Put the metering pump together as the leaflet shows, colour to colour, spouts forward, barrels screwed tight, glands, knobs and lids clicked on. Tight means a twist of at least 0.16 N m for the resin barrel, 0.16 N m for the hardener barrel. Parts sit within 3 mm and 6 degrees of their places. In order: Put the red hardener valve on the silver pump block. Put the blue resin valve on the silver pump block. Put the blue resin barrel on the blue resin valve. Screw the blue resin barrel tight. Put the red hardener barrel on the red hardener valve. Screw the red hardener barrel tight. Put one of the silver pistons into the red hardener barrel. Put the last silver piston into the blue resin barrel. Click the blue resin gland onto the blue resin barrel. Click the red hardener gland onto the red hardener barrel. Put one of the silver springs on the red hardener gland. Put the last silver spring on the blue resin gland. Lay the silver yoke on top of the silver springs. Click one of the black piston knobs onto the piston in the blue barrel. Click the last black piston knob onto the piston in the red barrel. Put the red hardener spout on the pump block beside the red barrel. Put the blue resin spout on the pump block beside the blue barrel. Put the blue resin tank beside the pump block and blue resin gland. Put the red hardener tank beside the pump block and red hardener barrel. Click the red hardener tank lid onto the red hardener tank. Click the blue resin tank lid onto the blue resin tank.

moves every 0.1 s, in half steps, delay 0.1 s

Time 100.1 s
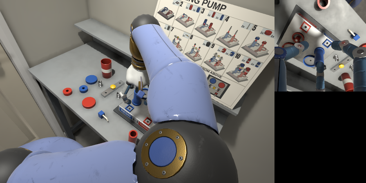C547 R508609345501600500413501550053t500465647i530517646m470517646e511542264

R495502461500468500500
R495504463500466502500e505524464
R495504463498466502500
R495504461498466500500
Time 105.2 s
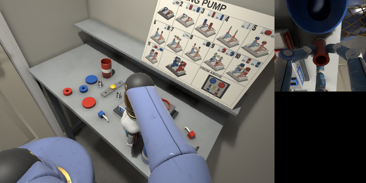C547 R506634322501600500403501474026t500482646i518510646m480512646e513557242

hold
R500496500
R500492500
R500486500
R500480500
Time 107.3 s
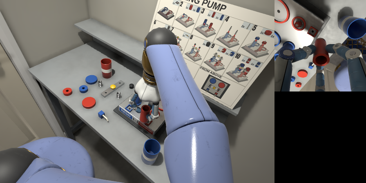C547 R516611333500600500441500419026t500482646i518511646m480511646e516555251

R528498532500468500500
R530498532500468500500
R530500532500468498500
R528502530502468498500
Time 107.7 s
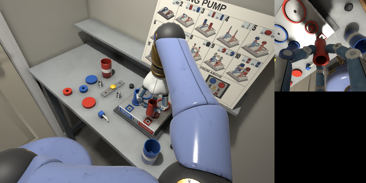C547 R522610341500600500462499408026t500482646i518511646m480511646e518556259

R526504530502474500500
R527510526500482498500
R518520519500490498500
R507528507
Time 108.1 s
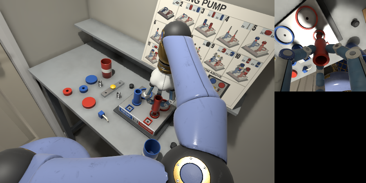C547 R528612347500600500478500402026t500482646i518511646m480511646e521559266

R502528502
R500522500
R500514500
R500508500
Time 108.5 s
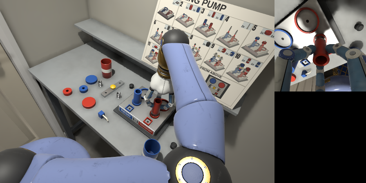C547 R528618347500600500479500402026t500482646i518511646m480511646e522562266

R500504500i481492490m519490490
hold
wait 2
R500500500
R502502502498500502500
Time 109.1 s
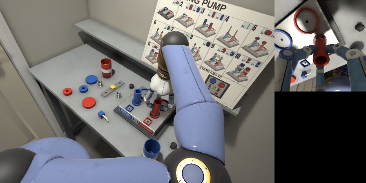C547 R528619347500600500479500402026t500482646i518511646m480511646e522562266

R501504504495500503500
R499506504
R500504500e496488501
R500504500e492480499
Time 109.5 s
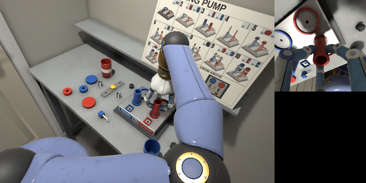C547 R528620348499600498479498402026t500482646i518511646m480511646e522563268

hold
R500502500
hold
Rt500512495i482491490m520491490
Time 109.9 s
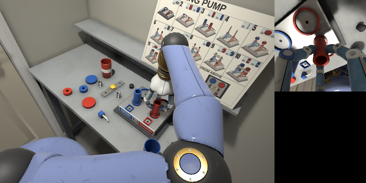C547 R528621348499600498479498402026t500482646i518511646m480511646e521560268

R500502500
hold
hold
R500500500
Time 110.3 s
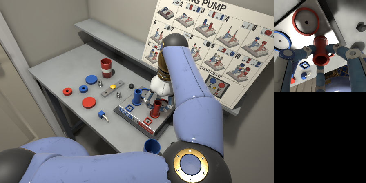C547 R528621348499600498479498402026t500482646i518510646m480512646e521560268

R500502500
hold
hold
R500502500
hold
R500500500
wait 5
Ri481492490m519490489
R500500500500510500500
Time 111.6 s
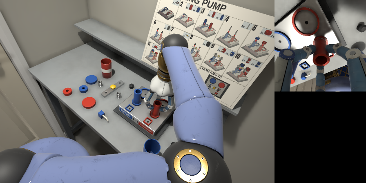C547 R528621348499600498479498402026t500482646i518510646m480512646e522561268

R500502498500526500500
R500502498500536500500
R500502498500540500500
R500502498500540500500
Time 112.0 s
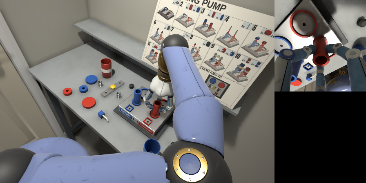C547 R528622348499600499464498407026t500482646i518510646m480512645e521559268

R500502498500540500500
R500502498500540500500
R500502498500540500500
R500502498500540500500
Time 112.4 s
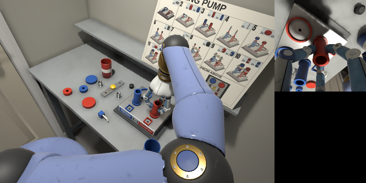C547 R529622348499600499438499421026t500482646i518510646m480512645e520557267

R500502500500540500500
R500502500500540500500i481493490m519490490
R500502498500540500500
R498502498500540502500
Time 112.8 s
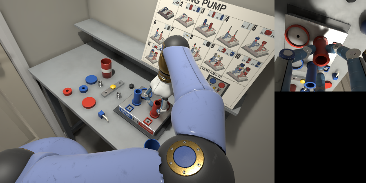C547 R529622347499600500418499443026t500482646i518510646m480512645e518554267

R498502498500540502500
R500502500500540500500
R498502500500540500500
R498502498500540500500
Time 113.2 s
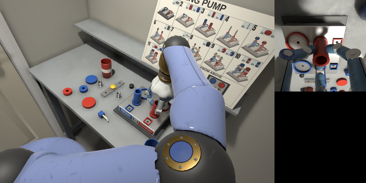C547 R529622347499600500405499469026t500482646i518511646m480512645e517551267

R498502498500540500500
R498502500500540500500
R498502500500540502500
R498502500500540502500
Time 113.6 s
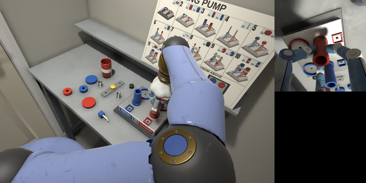C547 R529622347499600501400499498026t500482646i518511646m480512645e515548267

R498504500500540500500
R498502500500540500500
R498502500500540500500
R498502500500540500500
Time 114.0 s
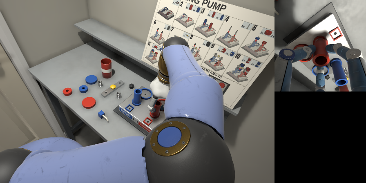C547 R529622347499600501404499528026t500482646i518511646m480512645e513545267

R498502500500538500500
R498502500500540502500
R498502500500540502500
R498502500500540500500i481494491m518489490
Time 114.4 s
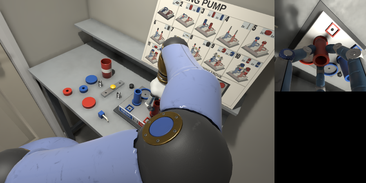C547 R529622346499600501416499554026t500482646i518511645m480512645e511542268

R498502500500540500500
R498502500500540500500
R498502502500538500500
R498504502500540500500
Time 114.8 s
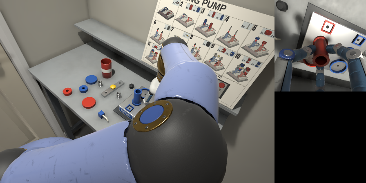C547 R528622346500600501435499576026t500482646i518511646m480511645e509539269

R498502502500540500500
R498502502500540500500
R498502500500540500500
R498502502500540500500
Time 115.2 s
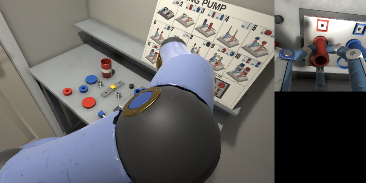C547 R528622346500600501460499592026t500482646i517511645m480511645e507536270

R498502502502540500500
R498504502502540500500i482492491m520490490
R498502502500540500500
R500502502500540500500
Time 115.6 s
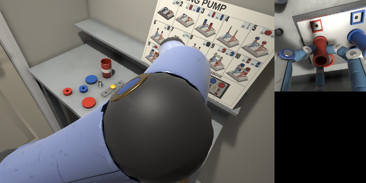C547 R528622346501600502489498599026t500482646i517511645m480511645e504533272

R500502502500540500500
R498502502500538500500
R500502502500540500500
R500502502500540500500
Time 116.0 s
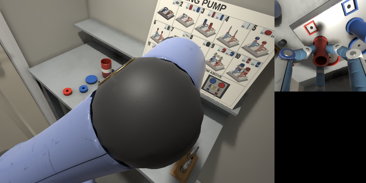C547 R528622346501600501518499598026t500482646i518511645m480512645e502530274

R500502502500540500500
R500502502502540500500
R500502502502540500500
R500502502500540500500
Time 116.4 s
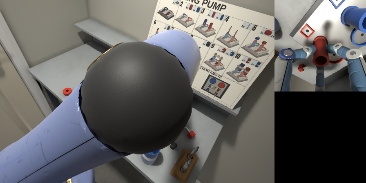C547 R528622346502600501546498589026t500482646i518511645m480512645e499528276

R500504502500540500500
R500502502500540500500
R500502502500538500500
R500502502500540500500
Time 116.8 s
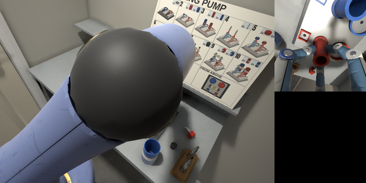C547 R527622347502600501570498572026t500482646i518511646m480512645e497526278

R500502502500540500500
R500502502500540500500
R500502502500540500500
R500502502500540500500
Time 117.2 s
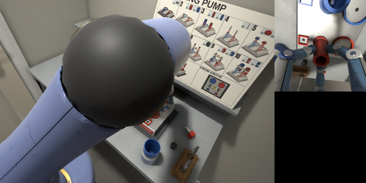C547 R527622347502600500588499548026t500482646i518511645m480512645e495525280

R500504502500540500500
R500502502500540500500
R500502502500540500500
R500502502500538498500
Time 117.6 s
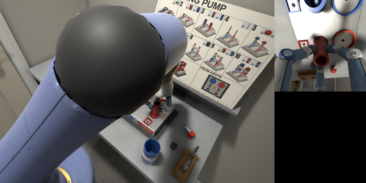C547 R527622347501600499598499520026t500482646i518511645m480512645e494524282

R500502502500538498500
R500504500500540500500
R502502500500540500500
R502502500500540500500
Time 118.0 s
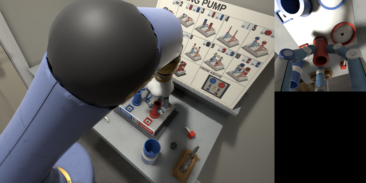C547 R527622347502600499600498491026t500482646i518511645m480512645e492523284

R500504502500540500500t499513494i482492492
R500502500500540500500
R502502500500540500500
R502502500500540500500
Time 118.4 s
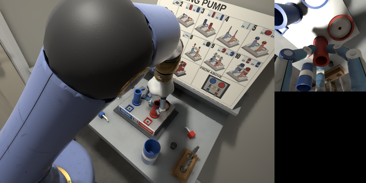C547 R527622347501600499593498463026t500482646i518511646m480512645e491522285

R502502500500540500500
R502504500500540500500
R502502500500540500500
R502502500500540500500
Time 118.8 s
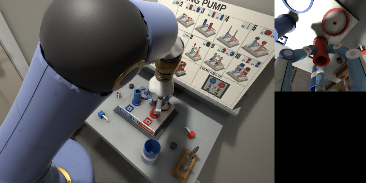C547 R527622348501600499578498437026t500482646i518511646m480512645e490522287

R502504500500538500500
R502502500500538500500
R502502500498540500500
R502504500498540500500
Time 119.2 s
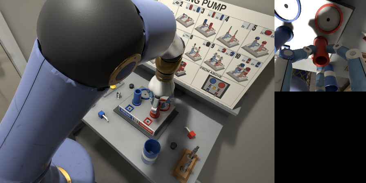C547 R528622348500600499557499418026t500482646i518511646m480512645e489522288

R502502498500540500500
R500502498500540500500
R500502500500540500500
R500502500500530500500
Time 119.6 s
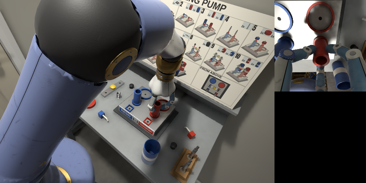C547 R528622348500600498530498405026t500482646i518511646m480512645e488521290

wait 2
Rt499511495i483492492
Rt500506498i491496497m509495496
Rt500499500i500500501m500500501
Ri501501500m499500500
R500502500t500498500i501501500m499501500
Ri501501499m498501499
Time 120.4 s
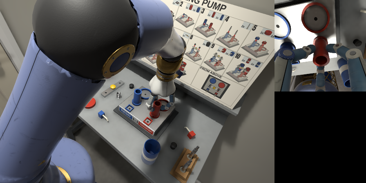C547 R528622348500600498517498401029t500480646i519512647m479513646e488521290

Rt500497500i502502500m497502500
Rt500491500i506503500m493504500
Rm495503501
Rm497501501
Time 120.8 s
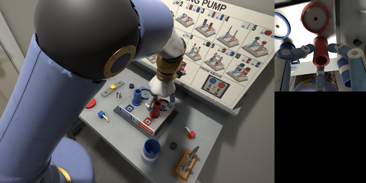C547 R528622348500600498517498402036t500477646i522513646m476515646e488521290

Rm501499501
R500500498502494500500e508502489
R499502496504486501500e514504476
R499502496504478499500e516506474
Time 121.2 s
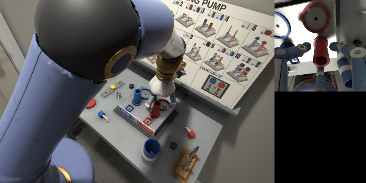C547 R528622348500600499519499402044t500471646i526515647m474516647e488521289

R498502498502474500500e517508476
R498502500500460500500e530518470
R500500500500440500500e540526463
R502498500500422500500
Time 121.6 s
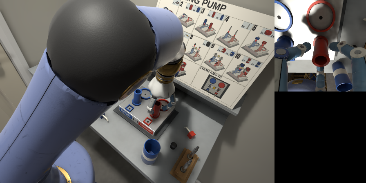C547 R528623347500600500540500408044t500470646i526515647m474515647e493523284

R500500500500408500500
R500500500500400500500
R500500500500396502500
R500500500500398502500
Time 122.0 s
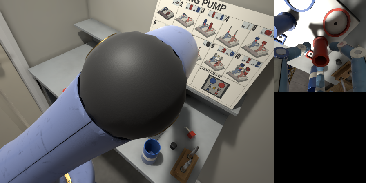C547 R528623347500600500588500452044t500470646i526515647m474515647e500528278

R500502500500398500500
R500500500500396500500
R500500500500398500500e520522489
R500500500500398500500
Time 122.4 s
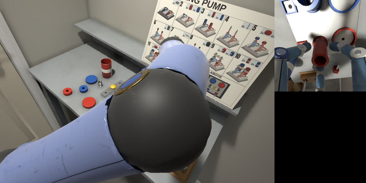C547 R528623347500600500596500527044t500470646i526515647m474515647e506535273

R498500500498396500500
R500500500498396500500
R500500502500396500500
R500500500500396502500
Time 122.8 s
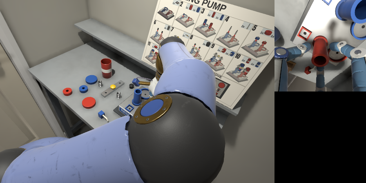C547 R528623347500600499551500586044t500470646i526515647m474515647e510540270

R500500498500398500500
R500502500500398500500
R500500500498396500500
R500500500498398500500e521538495
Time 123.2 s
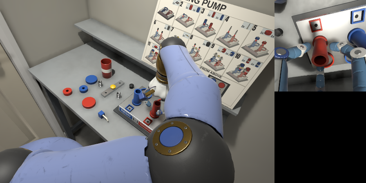C547 R528623347500600500476500597044t500470646i526515647m474515647e515547268

R500500502500396500500
R500500500500396500500
R500500500500398500500
R498500500500398500500
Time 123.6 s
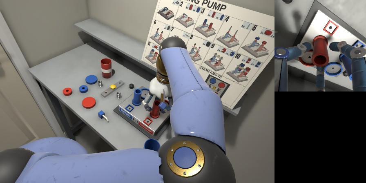C547 R528623347500600500415500553044t500470646i526515647m474515647e519555267

R500500500500398500500
R500500500500396500500e504508501
R500500500500396498500
R500500500500398498500e500502500
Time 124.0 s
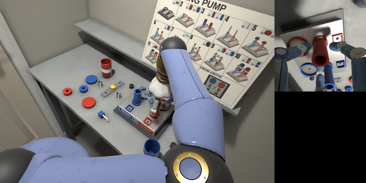C547 R528623347500600500402500479044t500470646i526515647m474515647e521559266

R500500500500398500500e500498502
R498500500500402500500
R498500500500414500500
R500500500500434500500
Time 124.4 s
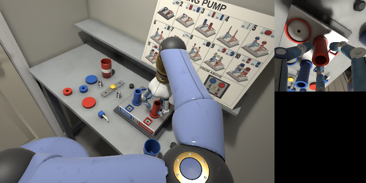C547 R528623348501600500443501418044t500470646i526515647m474515647e521560266

R500500500500456500500
R500500500500478500500
R500500500500492500500
hold
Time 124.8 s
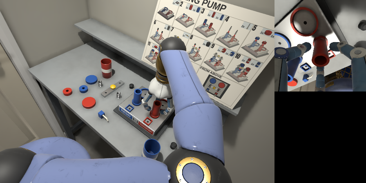C547 R528623347500600501475501403044t500470646i526515647m474515647e522562266

hold
Rt500503500i497498500m503498500
Rt500505500i496498500m505497500
Ri496498500
Rt500505500i496498500m505497500
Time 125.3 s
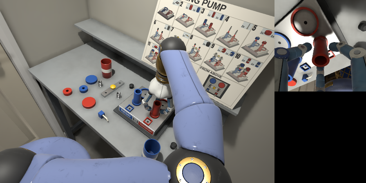C547 R528623347500600501476501403039t500473646i524514647m476514647e522562266

Rt500505500i496497500m505497500
Rt500505500i496497500m505497500
Rt500502500i496497500m501499499
Rt500503498i496498498m505497497
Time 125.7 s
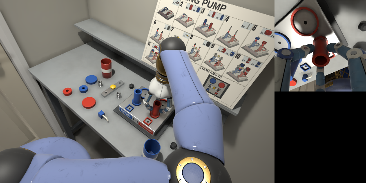C547 R528623347500600501476501403029t500478647i520512647m481511647e522562266

Rt500506497i491495496m510494495
Rt500508496i489494494m512493494
R500498500t500506498i492495496m510495496
Rt500506498
hold
Rt500507497i492495496
hold
Ri491494496
Rm511494495
Rt500507497
R500496500i490494495
hold
Rt500508497
Rm512494495
Ri489493495
R500498500500514500500
R500498500500534500500t500509496m513494494
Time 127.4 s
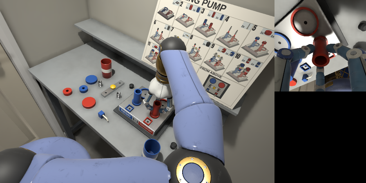C547 R528623347500600501474501403027t500479646i519511646m482511647e522562266

R500500500500548500500i488493494m512493494
R500500498500552500500i487494494m511492494
R500500498500552500500t500507497i489496495m509492495
R500500498500552500500t500506498i490497496m508493496
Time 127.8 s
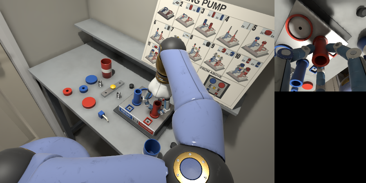C547 R528623348500600500443501418027t500479646i520510646m483511646e521559266

R500502498500552500500i491497497m507494497
R500502500500552500500
R500502500500552500500t500507497i490497496m509494496
R500502500498552500500t500508497i489496495m510493495
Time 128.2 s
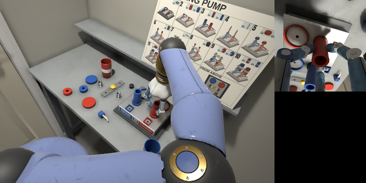C547 R528623348501600500416501446027t500478646i520510646m482511647e519556266

R500502498500552500500t500509496i487495494m511492494
R500502500500552500500i488495495
R500500500500552500500
R500500500500552500500
